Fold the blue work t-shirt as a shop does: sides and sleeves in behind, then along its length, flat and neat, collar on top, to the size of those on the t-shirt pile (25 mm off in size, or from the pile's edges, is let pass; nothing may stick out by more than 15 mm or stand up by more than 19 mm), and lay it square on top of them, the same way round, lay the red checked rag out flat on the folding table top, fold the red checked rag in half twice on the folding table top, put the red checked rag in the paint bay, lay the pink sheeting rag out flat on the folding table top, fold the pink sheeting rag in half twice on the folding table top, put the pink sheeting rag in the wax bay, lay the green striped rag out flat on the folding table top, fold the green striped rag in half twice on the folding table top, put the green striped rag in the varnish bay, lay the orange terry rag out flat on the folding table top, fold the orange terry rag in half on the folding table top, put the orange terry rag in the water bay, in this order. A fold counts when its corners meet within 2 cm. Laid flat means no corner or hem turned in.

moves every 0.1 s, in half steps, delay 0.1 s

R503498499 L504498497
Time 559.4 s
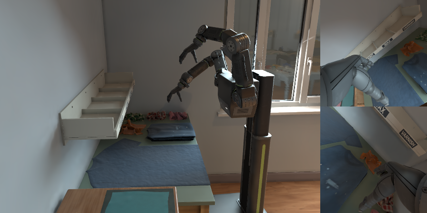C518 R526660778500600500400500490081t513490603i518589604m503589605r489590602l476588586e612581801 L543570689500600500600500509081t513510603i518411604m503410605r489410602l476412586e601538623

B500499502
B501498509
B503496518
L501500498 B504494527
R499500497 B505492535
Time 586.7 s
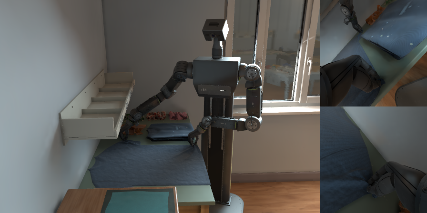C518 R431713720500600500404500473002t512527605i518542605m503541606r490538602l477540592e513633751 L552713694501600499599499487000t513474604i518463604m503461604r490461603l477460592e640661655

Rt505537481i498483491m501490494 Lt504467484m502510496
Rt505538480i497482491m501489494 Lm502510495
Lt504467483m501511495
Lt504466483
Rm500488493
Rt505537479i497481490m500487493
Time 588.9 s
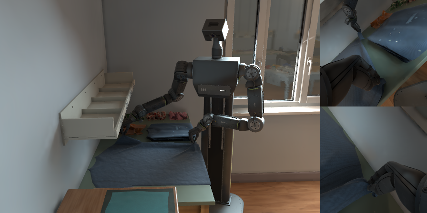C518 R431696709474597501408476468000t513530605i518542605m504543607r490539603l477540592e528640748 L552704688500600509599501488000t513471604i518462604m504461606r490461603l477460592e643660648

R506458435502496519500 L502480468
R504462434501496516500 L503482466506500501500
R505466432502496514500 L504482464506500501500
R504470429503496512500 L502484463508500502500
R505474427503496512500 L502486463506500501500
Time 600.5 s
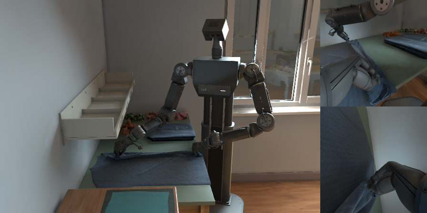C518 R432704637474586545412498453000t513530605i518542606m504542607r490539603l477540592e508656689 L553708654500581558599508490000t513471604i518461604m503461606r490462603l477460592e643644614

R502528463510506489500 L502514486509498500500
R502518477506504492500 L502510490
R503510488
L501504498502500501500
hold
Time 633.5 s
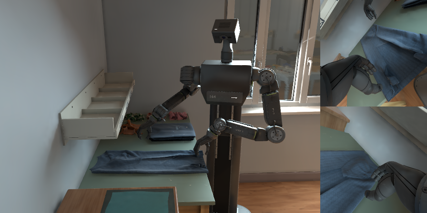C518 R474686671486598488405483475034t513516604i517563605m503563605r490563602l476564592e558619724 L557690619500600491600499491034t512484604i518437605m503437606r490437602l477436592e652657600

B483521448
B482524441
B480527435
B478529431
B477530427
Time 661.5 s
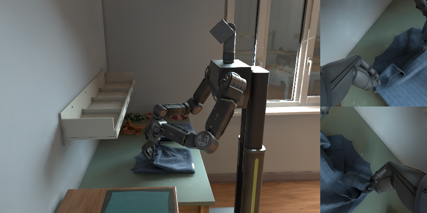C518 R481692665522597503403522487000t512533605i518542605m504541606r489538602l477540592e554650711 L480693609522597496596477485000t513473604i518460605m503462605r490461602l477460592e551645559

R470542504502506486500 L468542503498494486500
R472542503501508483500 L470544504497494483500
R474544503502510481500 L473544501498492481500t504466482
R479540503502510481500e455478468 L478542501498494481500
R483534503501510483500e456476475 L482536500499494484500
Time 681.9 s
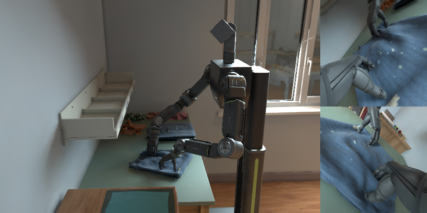C518 R488712660500600500475500403042t511511604i518567605m504566605r490561602l477561592e547640723 L507711611500600500588500452062t513497606i518424606m504421605r489424602l477426592e579650547

Rt502487500i500514500m500514500r500518500l500517498 Lt500507499i500495500m500498500r500494500
Rt502487500i500513500m500514500r500514500l500517497 L501500498t500508499i500495499m500498500
Rt502488499i500511499m500511499r500511499 Lt500508499i500495499m500498500r500497500l499494498
Rt502490499i500507499m500508499
Ri500505499r500503499 Lt500504499i500497500
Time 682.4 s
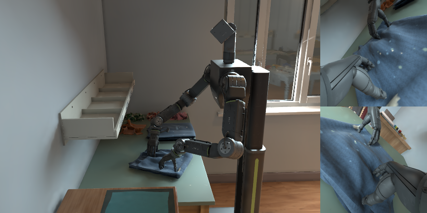C518 R488712660500600500475500403071t512499605i517582605m504582605r489580603l477582589e547640723 L507711611500600500588500452071t513502605i518419605m504419605r489419602l477420590e579649547

Rt501494499 Li500498500
Lm499498500
R504500502t501499500i501500500r500499500
Rt500507501i500495501m500497500r500496500l500496502 Li500501500
Rt500514502i500492502m500495501
Rt501517502i500490502m500494501
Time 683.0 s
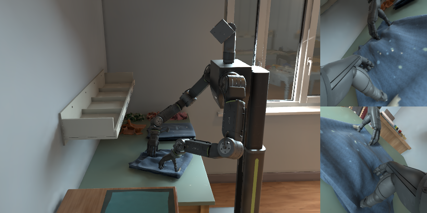C518 R488712660500600500475500403071t512499605i518582606m504583605r489579602l477580590e547640723 L507711611500600500588500452074t513505604i517417605m503418605r489418602l476417589e579649547

R503502499t501513501i500493501r500498500 Lt499500499i500501500
Rt501506500i500497500m500499500
Rt500501500r500498500l500499500
Rt500499500i500501500 Lt500499500i501501500m500499500
Rt500498500r500498500l500498501
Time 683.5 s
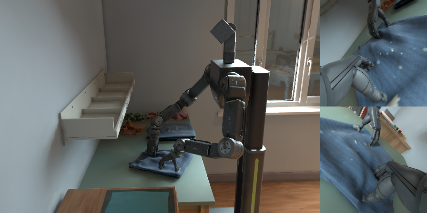C518 R488712660500600500475500403060t512506606i517577606m504580605r489576602l477577591e547640723 L507711611500600500588500452074t512504603i518418605m503418605r489418602l476417589e579649547

R505502503500504500500t500497499i500501499 L498502499500504500500t500499501i500501500
R512504503500514500500t500496499i500502499 L493502497500512500500t500499501i500501500
R519502507500522500500 L486502493500520500500
R523502507500526500500t501498500i501500500r500499500 L481500493500526500500
R528500506498526499500i500499500m500499500r500498500l500499500 L479500493500528500500
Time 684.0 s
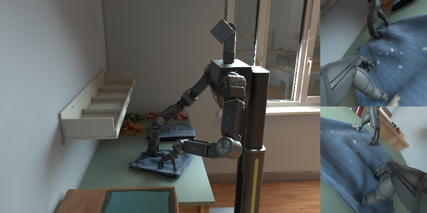C518 R490712661500600501464501407065t511502605i518579605m504580605r489575602l477576591e549640725 L505711610500600500582500443072t513504604i518419605m503419605r489418602l476417589e575647545

R528500506498528499500 L477500493500528500500t499499500
R529502505498528499500 L475500493500528500500i500501501
R529502505500528500500t501499500 L476500495500528500500t499498501m500498501
R530502503500528500500 L476500495500528500500
R529502500500528500500 L475500497500528500500t499498500
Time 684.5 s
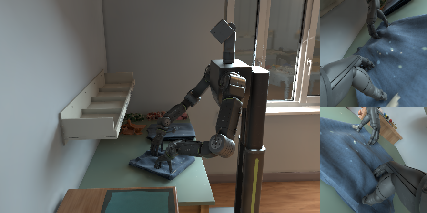C518 R495712662500600500448500414064t511502605i517578605m504580605r489573602l477575591e557642729 L501711609500600500570500429072t513503605i518419606m503419606r489418602l476417589e565642542

R529500500500528500500 L474500499500528500500t499500500i500499500r500501500
R529502500500528500500 L476500500501528498500t499493501i500503501m500501500r500505500l500504502
R529502500500528500500 L475500502501528498500t500484502i499508501m500504500
R527502499500528500500 L475500502500528500500t500480501i499510501m500505500
R523502498500524500500 L479500503500524500500
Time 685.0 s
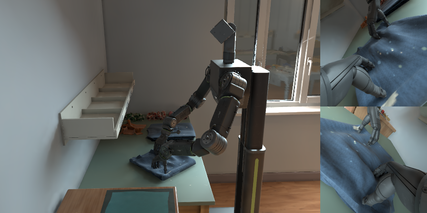C518 R501712662501600500431501427065t511502605i517578605m504579605r489573602l477575591e565646730 L495711609500600500553500415053t514490607i517425607m504423606r489423602l476421590e556638542

R516502499500516500500 L486500502500516500500t500493500i500503500r500502500l500502501
Lt499501499r500503500l500503501
Lt499506499i500499499
Lt499507499i500498499r500502500l500502501
Lt499506499i500499499m500500499r500503500l500503500
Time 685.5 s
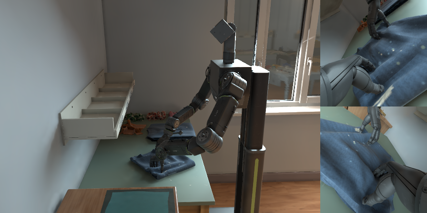C518 R502712662501600500428501431065t511502605i517579605m504580605r489573602l477575591e569648729 L493711610500600500548500413053t514490606i517426606m504424606r489426602l476424591e553637543

Lm500501499r500504500
Ll500503500
Li500501500m500502501r500503500l500502500
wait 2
R504500500500502500500 L500502500500502500500t500501500m500501500r500501500l500501500
R512502497499512502500 L493502501500510500500
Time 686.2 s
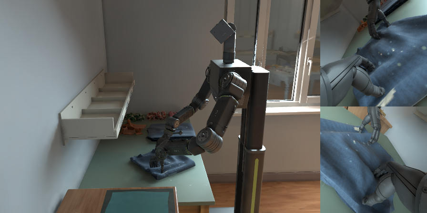C518 R502712662501600500428501431065t511502605i517579605m504579605r489573602l477575591e569648729 L493711610500600500548500412055t513494605i517426606m504426606r489431602l477429592e553637543

R521502497499522502500 L486502502499518502500t499502500
R528502493499528502500 L478500505499526502500
R529502494500530500500 L475500506500528500500
R528502491500530500500 L473498510500530500500
R528502491500532500500 L475500511500530500500
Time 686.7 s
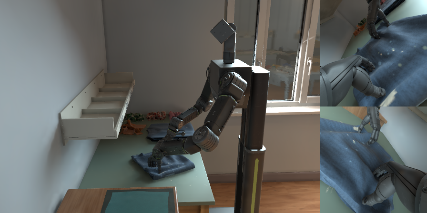C518 R507712661500600500417500445065t511502605i517579605m504579605r489573602l477575591e577652725 L489711611500600500534500406057t513496605i517427606m504427605r489431602l477430592e548636546

R527500489500532500500 L474500512500530500500
R528502487500532500500 L476500513500530500500
R528500487500530500500 L476498513500530500500
R526502486500532500500 L477498516499530502500
R526502486500532500500 L477498516499530502500
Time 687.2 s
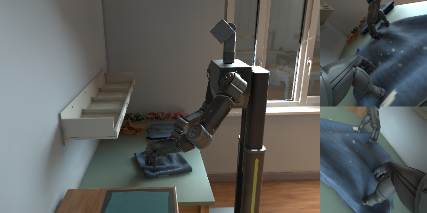C518 R512712658500600500407500464065t511502605i517579605m504579605r489573602l477575591e587656718 L484711613500600500512500401057t513496605i517427606m504427605r489431602l477430592e541636554

R525500483500532500500 L479500517500530500500
R525500483500530500500 L479500517500530500500
R524500482500530500500 L481500518500530500500
L487498514
R511502492502512501500
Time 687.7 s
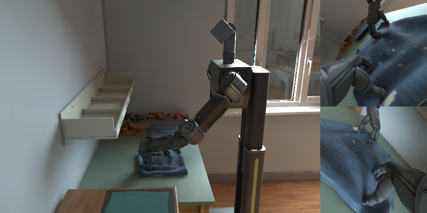C518 R516712655501600499401500484065t511502605i517579605m504579605r489573602l477575591e595658708 L480711617500600500492500400057t513496605i517427606m504427605r489431602l477430592e535635565

hold
L501500503499502502500
R503500499
hold
hold
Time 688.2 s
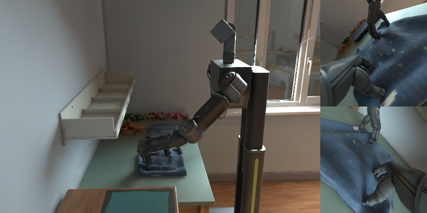C518 R517712654500600500401500486065t511502605i517579605m504579605r489573602l477575591e596659707 L479711617499600500490500401057t513496605i517427606m504427605r489431602l477430592e535635566

hold
R502492501t502499500i501500500r500501500l500501500 L500492500t499500500i500499500m500499500r500499500l500499500
R503482504t502497500i500502500m500502500r500505501l500503499 L498482499t499504500i500495500m500495500r500493500l500495499
R503466504t502494500i500504500m500504500r500509500l500507498 L496466498t500507500i500491500m500491500r500488500l500489497
R502452505t501494500i500505500r500509500l500507497 L497452496t500508500i500491500m500491500r500486500l500488497
R498438508498494499500i500503500 L501440494500494500500r500491500
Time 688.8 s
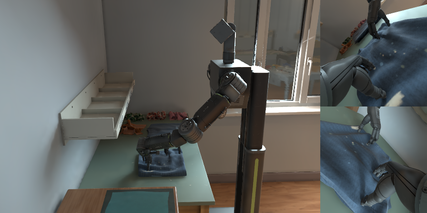C518 R517707655500600500401500486074t513497605i518583605m504583605r489581602l477581589e597658708 L479707617499600500490500401071t513503605i518418606m504419606r489420602l476420589e534633563

R494434513500486500500r500503500 L507434490499488497500
R485444517500478500500 L515444487499480497500
R478458518500470500500 L523458489500472500500
R473472516500466500500 L529472489500466500500
R469480514500464500500 L531480490502464501500
